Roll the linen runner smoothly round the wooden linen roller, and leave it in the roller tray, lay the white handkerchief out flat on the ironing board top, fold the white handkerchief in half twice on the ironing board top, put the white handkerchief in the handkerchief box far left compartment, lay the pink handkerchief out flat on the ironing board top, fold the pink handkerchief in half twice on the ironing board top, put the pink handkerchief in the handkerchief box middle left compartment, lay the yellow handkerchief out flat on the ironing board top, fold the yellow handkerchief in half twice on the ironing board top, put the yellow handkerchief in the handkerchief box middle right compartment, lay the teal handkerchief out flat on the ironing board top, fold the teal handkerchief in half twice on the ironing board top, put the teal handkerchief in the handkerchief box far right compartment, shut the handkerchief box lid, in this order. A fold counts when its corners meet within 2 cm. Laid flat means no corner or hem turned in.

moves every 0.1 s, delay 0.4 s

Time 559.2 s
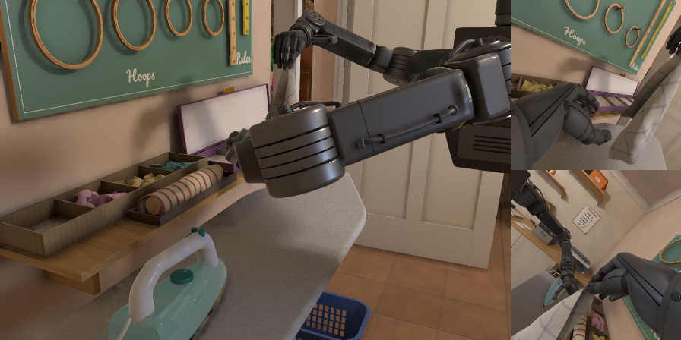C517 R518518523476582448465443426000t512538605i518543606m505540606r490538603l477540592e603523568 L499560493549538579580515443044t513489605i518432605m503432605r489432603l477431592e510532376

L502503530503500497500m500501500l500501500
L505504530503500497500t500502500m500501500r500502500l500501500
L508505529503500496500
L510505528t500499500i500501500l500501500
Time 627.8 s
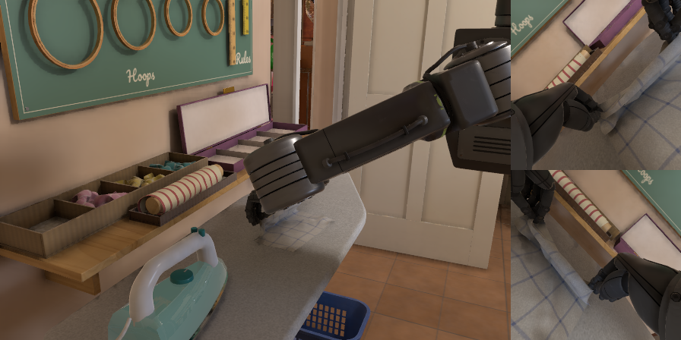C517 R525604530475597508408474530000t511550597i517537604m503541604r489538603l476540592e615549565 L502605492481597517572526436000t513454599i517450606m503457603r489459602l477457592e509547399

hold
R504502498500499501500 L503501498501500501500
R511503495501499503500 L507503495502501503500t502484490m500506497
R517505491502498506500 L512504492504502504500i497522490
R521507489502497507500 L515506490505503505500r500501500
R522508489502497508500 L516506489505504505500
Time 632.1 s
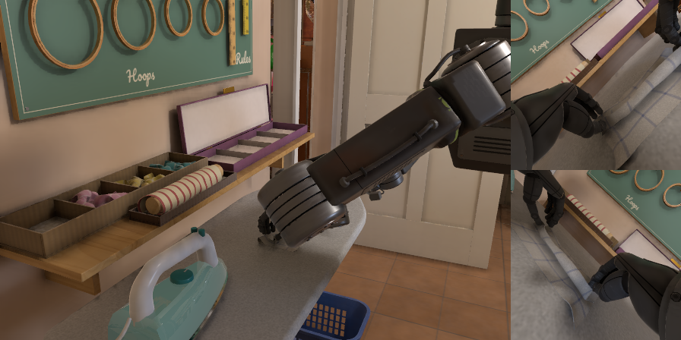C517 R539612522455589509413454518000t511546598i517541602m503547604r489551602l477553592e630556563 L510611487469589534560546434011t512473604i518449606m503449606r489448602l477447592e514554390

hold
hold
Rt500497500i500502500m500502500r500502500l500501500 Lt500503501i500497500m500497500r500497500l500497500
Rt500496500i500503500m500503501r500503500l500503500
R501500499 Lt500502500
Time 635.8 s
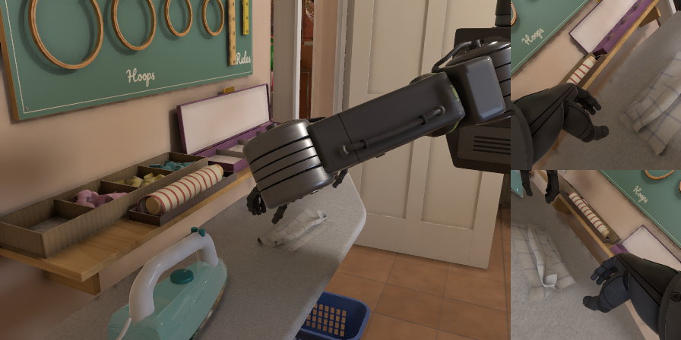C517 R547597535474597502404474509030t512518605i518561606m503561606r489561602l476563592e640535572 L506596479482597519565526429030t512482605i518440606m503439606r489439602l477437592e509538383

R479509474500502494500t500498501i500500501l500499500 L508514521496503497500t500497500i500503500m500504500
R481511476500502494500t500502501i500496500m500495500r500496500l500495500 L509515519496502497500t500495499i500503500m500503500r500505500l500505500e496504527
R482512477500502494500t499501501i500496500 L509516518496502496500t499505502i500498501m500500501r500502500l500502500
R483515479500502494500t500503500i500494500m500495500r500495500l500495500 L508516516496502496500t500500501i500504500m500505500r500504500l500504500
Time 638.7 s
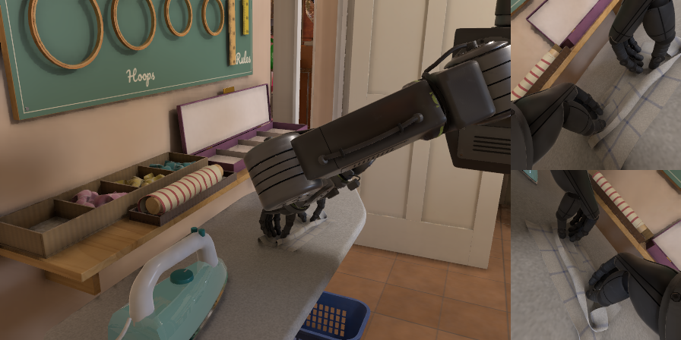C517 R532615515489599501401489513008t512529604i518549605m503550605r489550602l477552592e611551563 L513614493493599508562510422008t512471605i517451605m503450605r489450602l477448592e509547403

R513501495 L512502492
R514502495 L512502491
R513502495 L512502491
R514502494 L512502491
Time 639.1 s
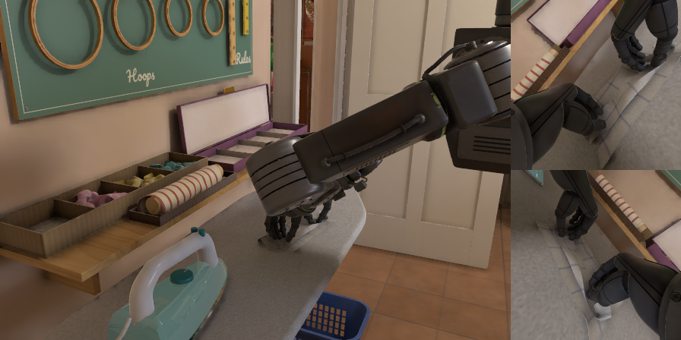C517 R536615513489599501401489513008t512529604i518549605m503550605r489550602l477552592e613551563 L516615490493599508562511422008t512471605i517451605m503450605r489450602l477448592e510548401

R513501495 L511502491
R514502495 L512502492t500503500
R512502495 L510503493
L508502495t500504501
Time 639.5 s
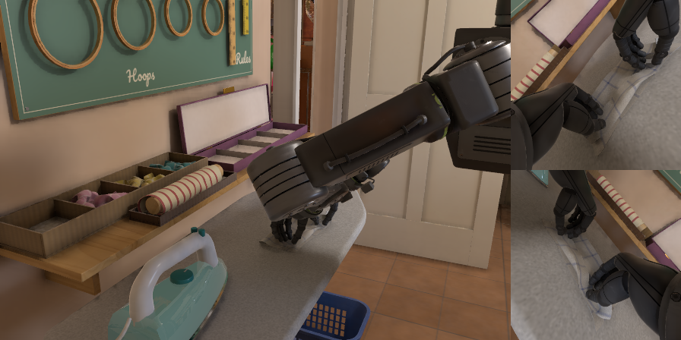C517 R540615512489599501401489513008t512529604i518549605m503550605r489550602l477552592e616552564 L520615488493599508562511422007t512470604i517451605m503450605r489450602l477448592e510549399

hold
Lt501505501
L501502499t501506501
hold
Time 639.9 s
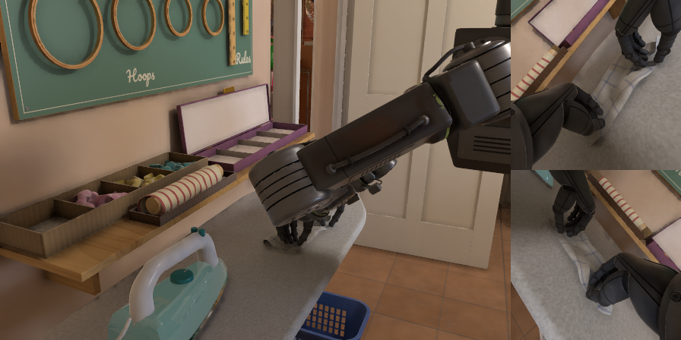C517 R544616510489599501401489513008t512529604i518549605m503550605r489550602l477552592e618553564 L523615485493599508562511422005t512469604i517451605m503450605r489450602l477448592e511551397

Lt500506502
Lt500504501r500502500l500502500
R501500500t501499500i500501500r500501500 Lt500497499i500503499m500502499r500506500l500506500
R500495499 L501498498t501492497i500506498m500503499
R499487497t501498500m500501500l500501500 L502492497t501493498i500505498
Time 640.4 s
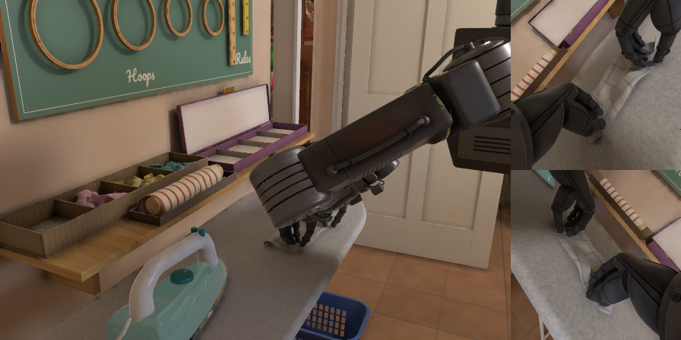C517 R545616510489599501401489513008t512529604i518549605m503550605r489550602l477552592e618553564 L524615485493599508562510422007t513470604i517451605m503450605r489450602l477448592e511551397

R497481497t500499500 L502487498t500497500i500502500m500501500r500501500l500501500
R497478498t500498500i500502500m500502500r500502500l500502500 L502484498t500504502i500497501m500498501r500497500l500497500
R499479502500497501500m500502500 L500483497501501501500t499509502i500494501m500495501r500492500l500494500
R501481506500493502500 L498483496502501501500t499506502i500496501m500497501r500495500
R503482513500489504500t500497500i500503500m500503500r500503500l500503500 L495484494503502502500t500508501i500493501m500494500r500493500l500493500
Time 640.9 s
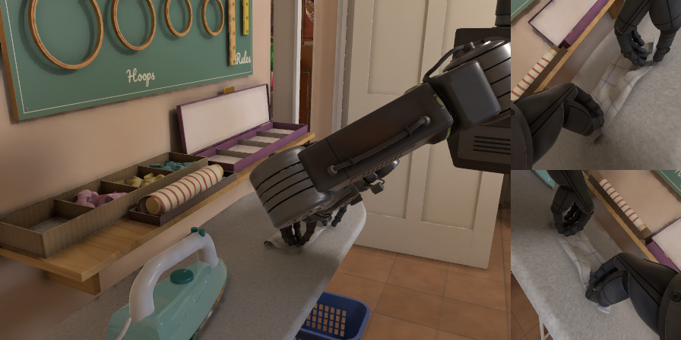C517 R545615510489599501401489513009t513528604i518550605m503550605r489551602l477552592e618553564 L524615484494599508562510422000t513464602i518455604m503453604r489455602l477454592e511551397

R506483520500487504500t500498500i500502500m500502500r500502500l500502500 L492484491504502503500t500502500i500498500m500499500r500498500l500497500
R510484528500486505500t500496500i500504500m500504500r500504500l500504500 L488485486504503503500t500506500i500494500m500495500r500494500l500494500e498485478
R514485535500486505500t500498500i500501500m500502500r500502500l500501500e541465515 L485485483504503503500t500501500i500499500m500500501r500499500l500499500e499482474
R517488542500486505500t500496500i500504500m500504500r500504500l500504500e546462513 L481485479504503503500t500506500i500495500m500494500r500494500l500494500
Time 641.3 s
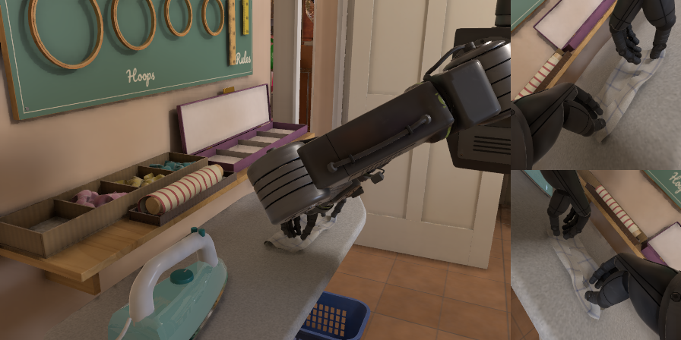C517 R544607510488599501401488509013t513526604i518552605m503552605r489553602l477554592e620548566 L524609484493599509561512422009t512471604i518450605m503449605r489449602l477448592e510548394

R520490547499486505500 L477485477504502503500m500496500
R517493540499489504500 L480489481
R512496526 L487494487502501502500
Li500499500
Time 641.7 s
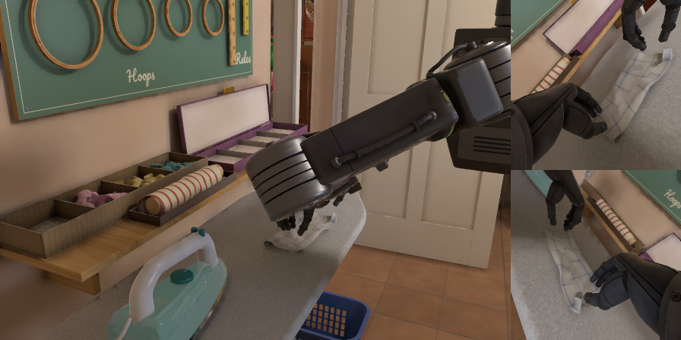C517 R546603517484599499401484496020t513523604i518555605m503556605r489556602l477558592e628542570 L521605481491599513559516421018t512476604i518445605m503445605r489445602l477443592e510545389

hold
R501500501 L500500499500500500500
hold
hold
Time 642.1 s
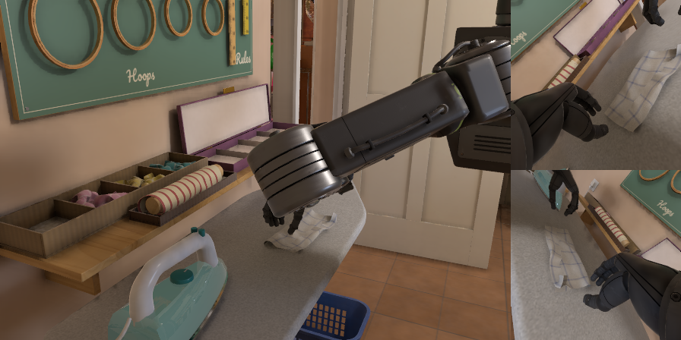C517 R551600530480598496404479484025t513521604i518558605m503558605r489559603l477560592e640532572 L514601475488598517557520420025t512480604i518442605m503442605r489441602l477439592e511539380

R500502489500506499500
R500503480500512498500
R499505473500517497500
R498506473500519497500i500499500
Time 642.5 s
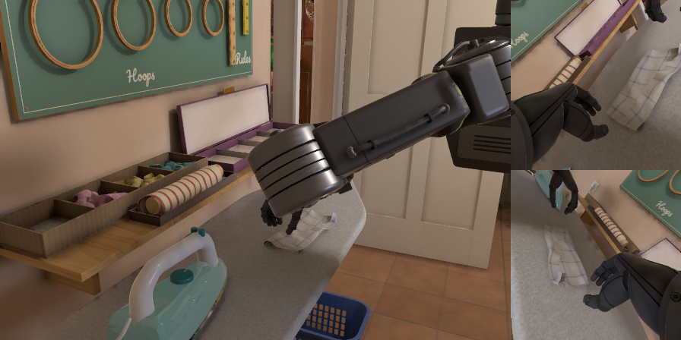C517 R551600531479598496404479483025t513521604i518558605m503558605r489559603l477560592e641531572 L514600474488598517556521420026t512480604i518441605m503442605r489441602l477439592e511539379

R497508475501520497500
R497508477501520498500m500499500r500499500l500499500
R498511481501520497500t500501500e471527490
R498512484500519498500e473526490
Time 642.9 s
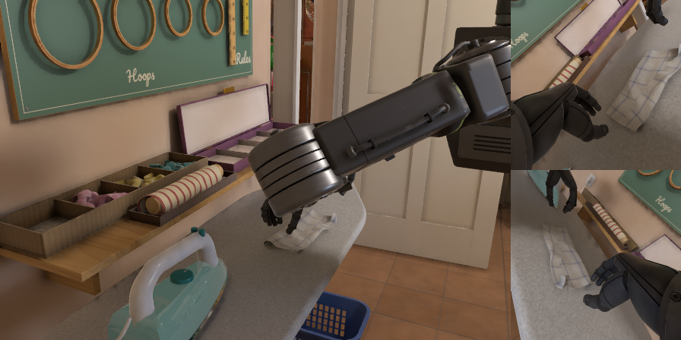C517 R551600527481598497402481492025t513521604i518558605m503558605r489559603l477560592e639535572 L514600474488598517556521420026t512480604i518441605m503442605r489441602l477439592e511539379

R498516488500514498500e478521490
R498518492
R499522495
R500524497
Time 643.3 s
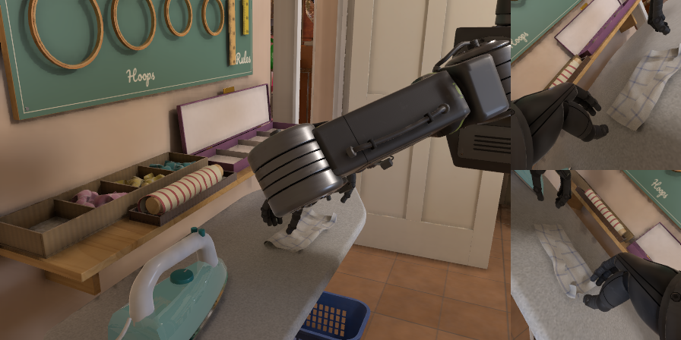C517 R550603520484599502402484513025t513520604i518557605m503558605r489558602l477560592e631543569 L514600474488598517556521420026t512480604i518441605m503442605r489441602l477439592e511539379

R500519498
hold
hold
hold
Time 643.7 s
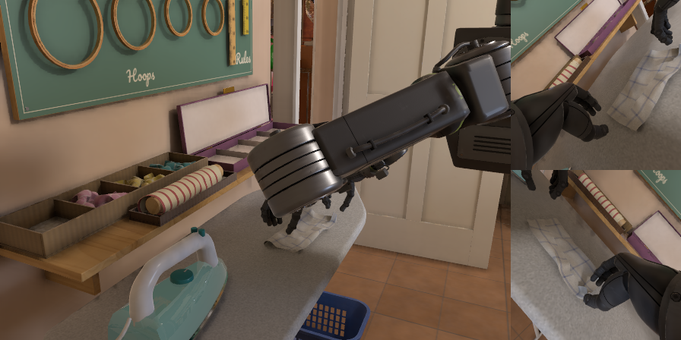C517 R549608517486599503404486524024t513521604i518557605m503557605r489558602l477560592e625549567 L514600474488598517556521420026t512480604i518441605m503442605r489441602l477439592e511539379

hold
hold
R502501500t500504500i500496500m500496500r500496500l500496500
R502501501m500495500r500494500l500495500
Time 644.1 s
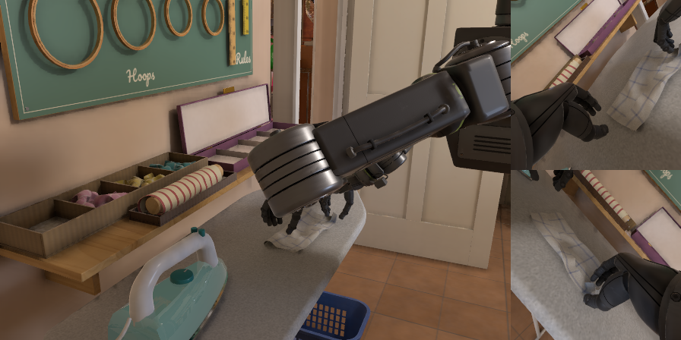C517 R549612517486599504404486525024t513521604i518557605m503557605r489558602l477560592e625551565 L514600474488598517556521420026t512480604i518441605m503442605r489441602l477439592e511539379

R502502501t500504500m500495500r500494500l500495500
R502503501t500504500i500496500m500495500r500494500l500494500
R502503501t500504500m500495500r500494500l500494500
R502503501t500504500i500496500m500495500r500494500l500494500
Rt500504500i500496500m500495500r500494499l500494500
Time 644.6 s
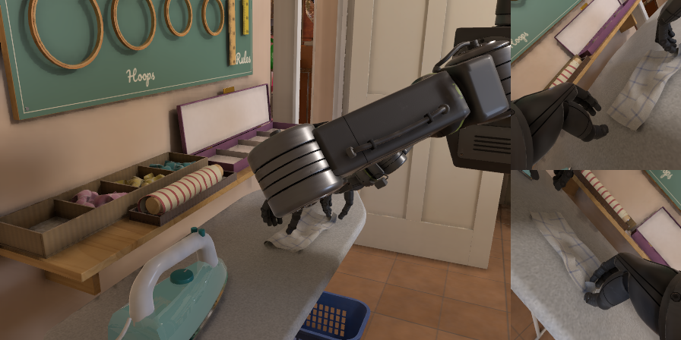C517 R549613517486599504404486524017t513524604i518554605m503554605r489554603l477556592e625551566 L514600474488598517556521420026t512480604i518441605m503442605r489441602l477439592e511539379

Rt500504500i500496500m500495500r500494499l500494500
Rt500504500i500496500m500495500r500494500l500494499
Rt500504500i500496500m500495500r500495500l501494499
Rt500504500i500495500m500495500
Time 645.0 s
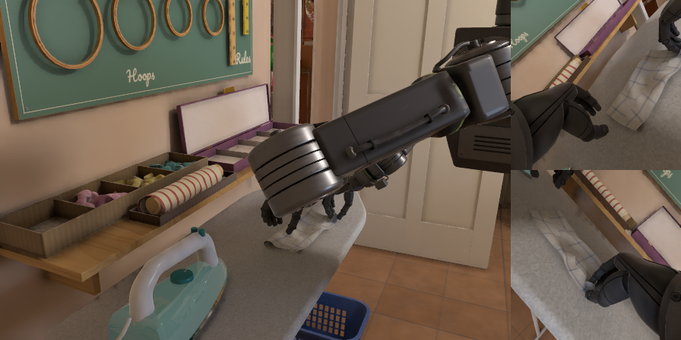C517 R550613517486599504404486525008t513529604i518550605m503548605r489546603l477549592e626551566 L514600474488598517556521420026t512480604i518441605m503442605r489441602l477439592e511539379

Rt499505500i500495500m500495500
Rt499506500i500494499l500499500
Rt499507499i500494498
Rt500509497m501496498
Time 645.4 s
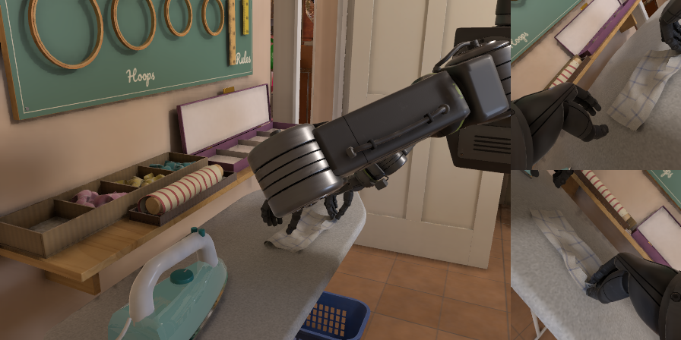C517 R550613518486599504404486525000t513533605i518546605m503542606r489540602l477541592e626551566 L514600474488598517556521420026t512480604i518441605m503442605r489441602l477439592e511539379

Rt501517494i499491497m501494497
Rt502524489i498487495m501492495
Rt502525488i498486494m501492495
hold
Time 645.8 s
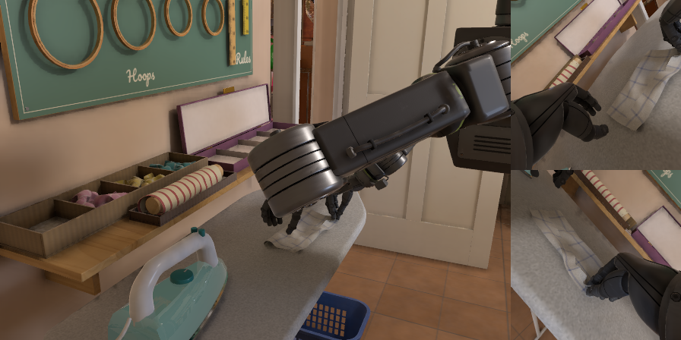C517 R550613518486599504404486524000t513534606i518543606m503540607r489539602l477540591e626551566 L514600474488598517556521420026t512480604i518441605m503442605r489441602l477439592e511539379

hold
R500496500500500501500
R500490500500499502500
R500484500501498503500
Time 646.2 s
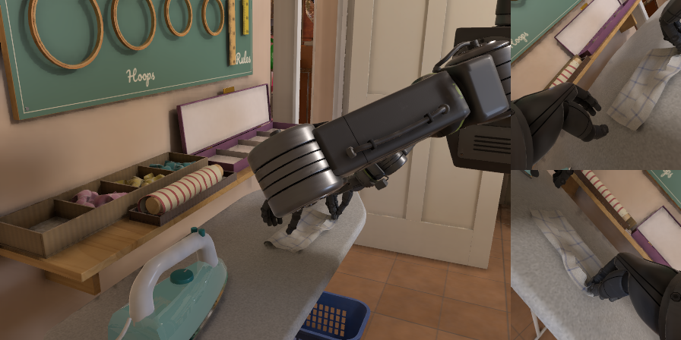C517 R550613518486599504404486524000t513538605i516543606m502538605r489539602l477540591e626551566 L514600474488598517556521420026t512480604i518441605m503442605r489441602l477439592e511539379

R499481500501498504500
R499480500501498504500
R497480501501497505500
R496480502e501489506
R493480503501498504500
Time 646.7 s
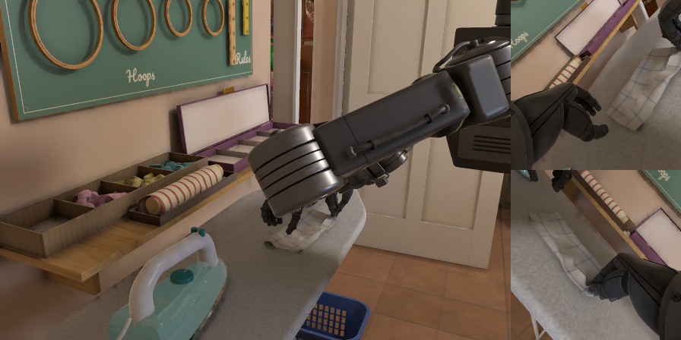C517 R549611518485599503404484524000t512538604i515543606m502539605r489539602l477540591e626550566 L514600474488598517556521420026t512480604i518441605m503442605r489441602l477439592e511539379

R491480504500498503500
R489480505500498503500
R487480506500498503500
R486480507
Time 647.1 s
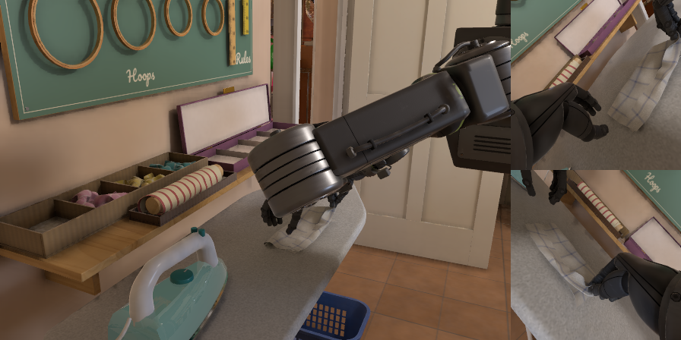C517 R548605518480598504404480521000t512538604i515543606m502539605r489539602l477540591e628548567 L514600474488598517556521420026t512480604i518441605m503442605r489441602l477439592e511539379

R484480507501499503500
R483481508501498503500
R486485506
hold
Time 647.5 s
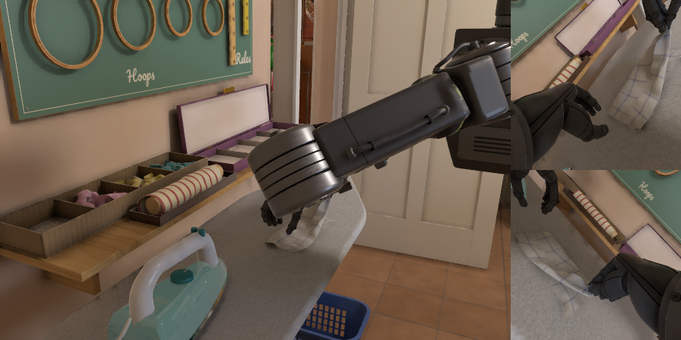C517 R545598519477597504405477519000t512538604i515543606m502539605r489539602l477540591e627545569 L514600474488598517556521420026t512480604i518441605m503442605r489441602l477439592e511539379

hold
hold
hold
hold
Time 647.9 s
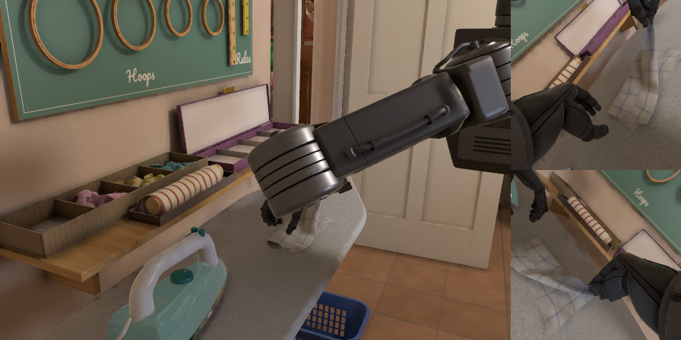C517 R540592522475597504405474517000t512538604i515543606m502539605r489539602l477540591e625542570 L514600474488598517556521420026t512480604i518441605m503442605r489441602l477439592e511539379

R500491500500500501500 L495497495504499497500t500501500i500499500m500499500
R498482501500500502500 L490493492507498493500t500502500m500498500r500499500l500499500
R496474501501500503500e497487504 L486489489510497490500i500499500
R494471500501500503500 L485488489512497489500t500502500i500498500m500498500r500498500l500498500
R493471500501500503500 L485487490512497489500
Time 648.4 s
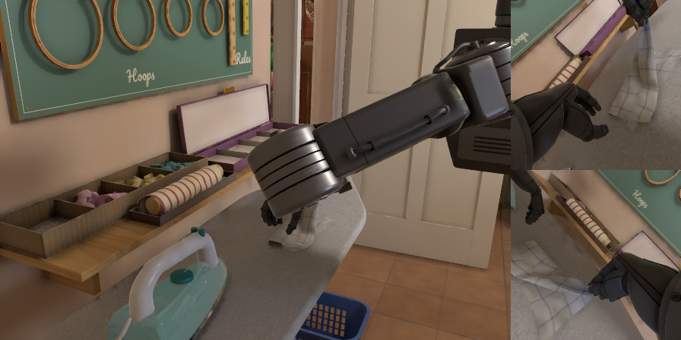C517 R539591522474597504405474517000t512538604i515543606m502539605r489539602l477540591e625541570 L514600474488598517556521420026t512480604i518441605m503442605r489441602l477439592e511539379

R492472500501500503500 L485487492512497489500t500502500i500498500l499498500
R492473500501500504500 L486487494512497488500m500499500
R492473500 L488488496513497488500t500502500i500499500m500498500r501498500l500498500
R492472499500500504500 L489489498513497488500m500499500l500499500
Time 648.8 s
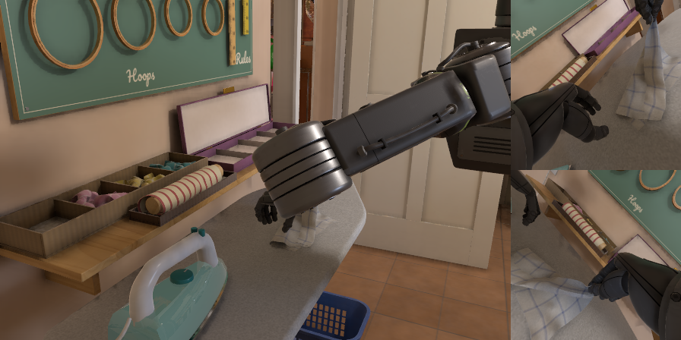C517 R537584523472596505406471517000t512538604i515543606m502539605r489539602l477540591e624538571 L510597472497596526561523424030t512482604i518440605m503439605r489439602l477438592e514536371

R491472498500499504500 L490490499512496489500i500499500m500499500r500498500l500499500
R490471498500499504500 L491490501512497489500
R489470499501498504500 L492491502511497490500t500501500i500499500m500499500l500499500
R488470500501498504500e493485502 L493491504510497490500
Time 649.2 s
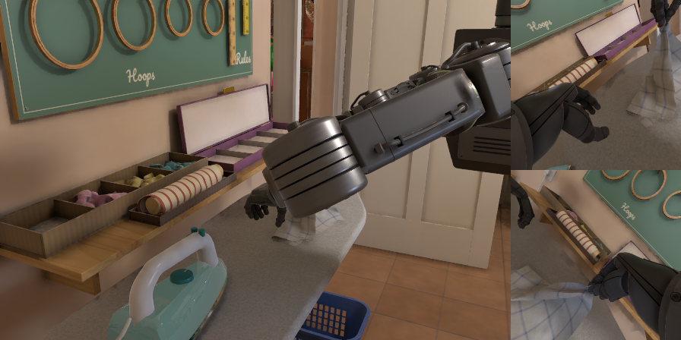C517 R535576523469595506407468517000t512538604i515543606m502539605r489539602l477540591e623536572 L506593471506593537565524428033t512483604i518438605m503438606r489438602l477436592e516534367

R488470500501497505500 L495491506510497490500t500501500i500499500m500499500r500499500l500499500
R488470500500497505500 L495491508510497490500
R488471500500497505500 L497492509510497490500t500501500i500499500m500499500l500499500
R488470500500497505500 L497493511510497491500
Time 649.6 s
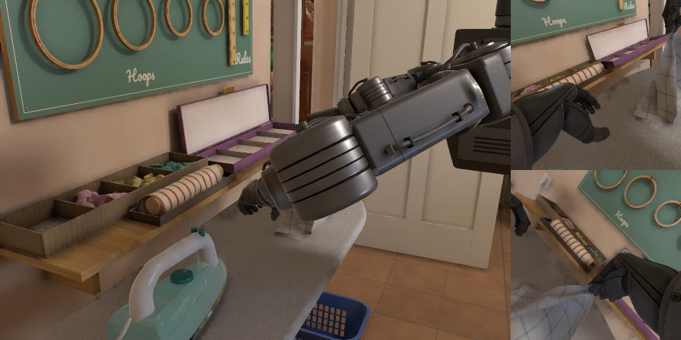C517 R531567523465594505408465516000t512538604i515544606m502539606r489539602l477540591e621533572 L503590471516586549571525434034t512484604i518437605m503437606r489436602l477435592e517534364

R487472499501498505500 L498494512510497491500t500502500i500499500m500499500r500499500l500499500
R486471498501498505500 L500494514511497491500
R486470497501497505500 L501495515510497490500i500499500m500499500r500499500l500499500
R485469497500497505500 L503495517511497490500i500499500
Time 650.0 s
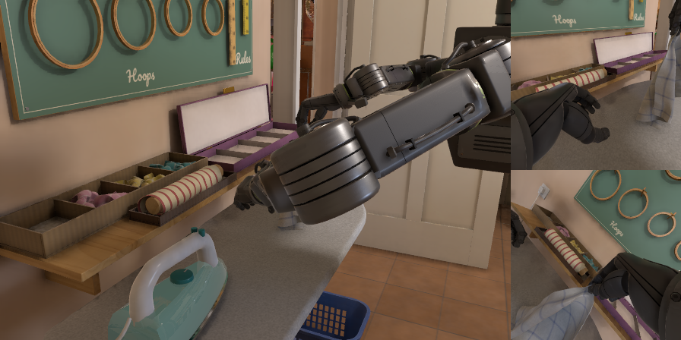C517 R527558523461592505409461513000t512538604i515543606m502539606r489539602l477540591e619528572 L502587474523578558575523438036t512485604i518436605m503436606r489435602l477434592e518534364

R486470498500497505500 L503496516510497491500
R490478498 L503497512507498493500
hold
L501500503
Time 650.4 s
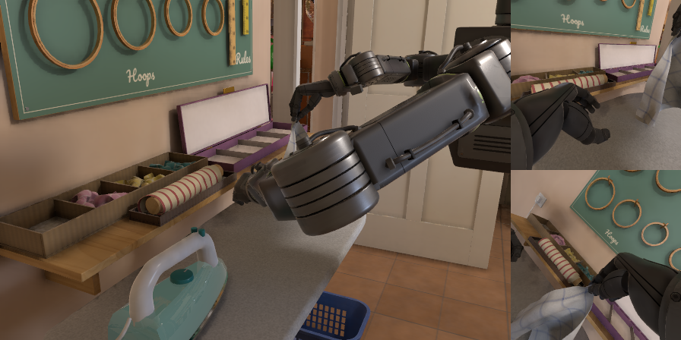C517 R522549522456590504411456510000t512538604i515543606m502539605r489539602l477540591e616525572 L501585478529569566579522443039t512487604i518435605m503435606r489435602l477433592e518539365

hold
hold
hold
hold
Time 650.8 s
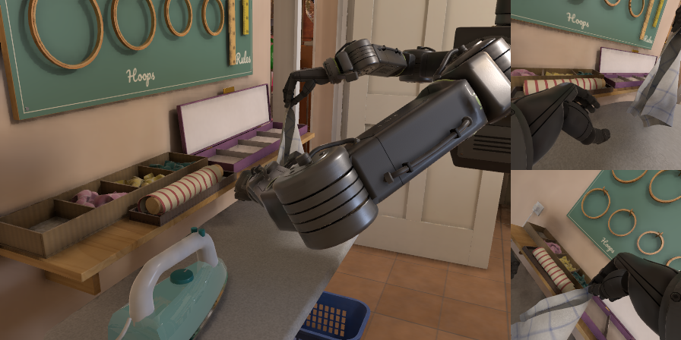C517 R519541522453588503412453508000t512538604i515543606m502539605r489539602l477540591e613523572 L502583482532561572582520447039t512487604i518435605m503435606r489434602l477433592e519543367

hold
hold
hold
hold
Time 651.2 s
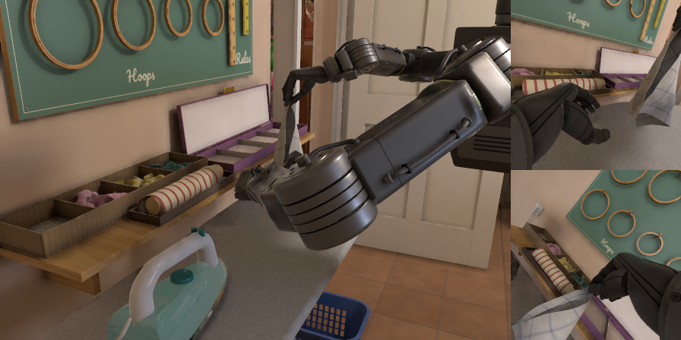C517 R518540522453588503412452508000t512538604i515543606m502539605r489539602l477540591e613523572 L502583483533560573582520447039t512487604i518435605m503435606r489434602l477433592e519543368

hold
hold
hold
hold
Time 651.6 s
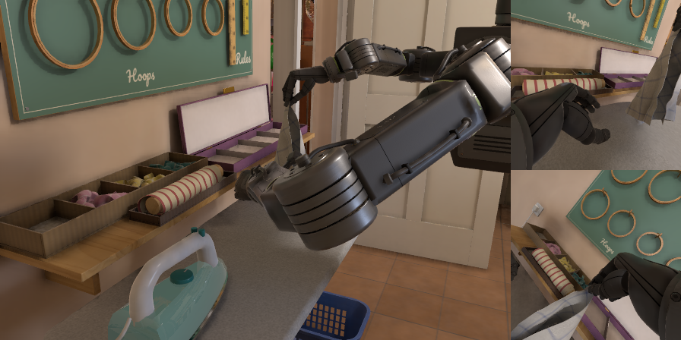C517 R518541522453588503412452508000t512538604i515543606m502539605r489539602l477540591e613523572 L502583483533560573582520447039t512487604i518435605m503435606r489434602l477433592e519543368

hold
hold
hold
hold
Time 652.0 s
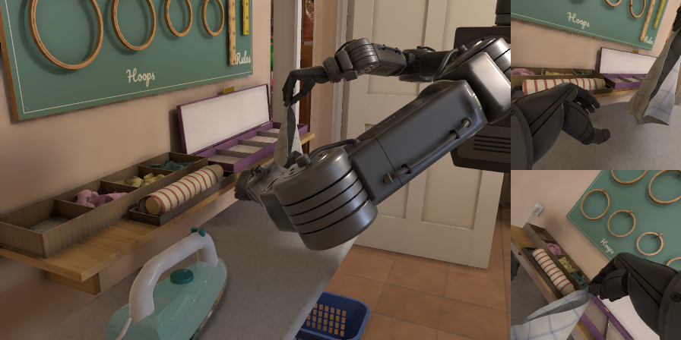C517 R518541522453588503412452508000t512538604i515543606m502539605r489539602l477540591e613523572 L502583483533560573582520447039t512487604i518435605m503435606r489434602l477433592e519543368

hold
hold
hold
hold
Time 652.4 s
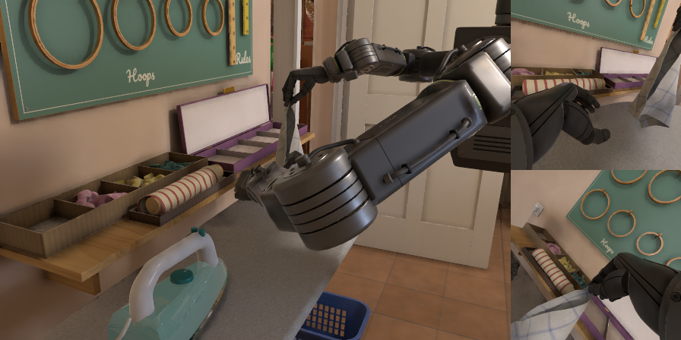C517 R518541522453588503412452508000t512538604i515543606m502539605r489539602l477540591e613523572 L502583483533560573582520447039t512487604i518435605m503435606r489434602l477433592e519543368

hold
hold
hold
hold
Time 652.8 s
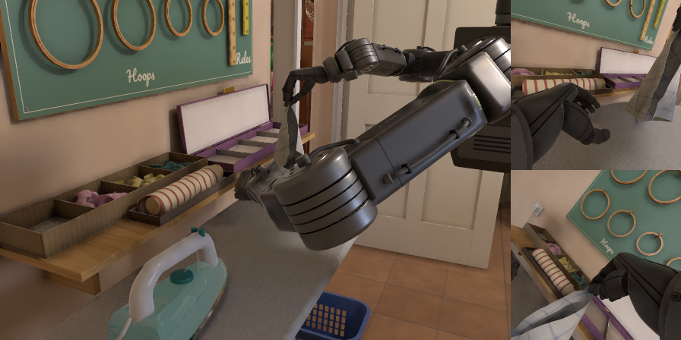C517 R518541522453588503412452508000t512538604i515543606m502539605r489539602l477540591e613523572 L502583483533560573582520447039t512487604i518435605m503435606r489434602l477433592e519543368

hold
hold
hold
hold
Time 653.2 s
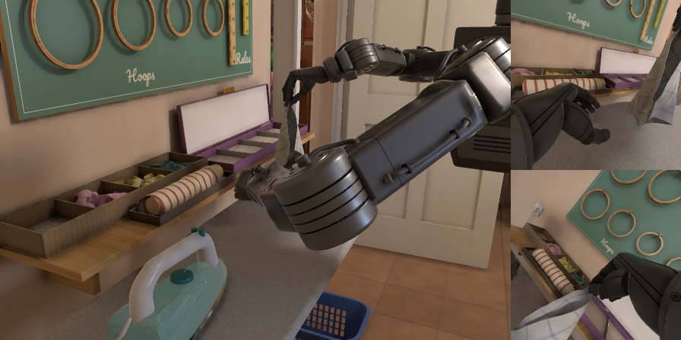C517 R518541522453588503412452508000t512538604i515543606m502539605r489539602l477540591e613523572 L502583483533560573582520447039t512487604i518435605m503435606r489434602l477433592e519543368

hold
hold
hold
hold
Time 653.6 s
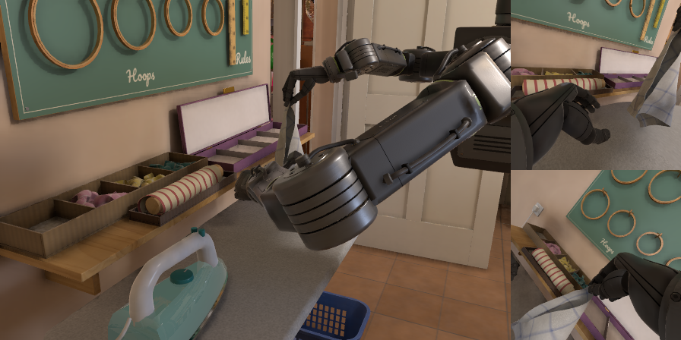C517 R518541522453588503412452508000t512538604i515543606m502539605r489539602l477540591e613523572 L502583483533560573582520447039t512487604i518435605m503435606r489434602l477433592e519543368

hold
hold
hold
hold
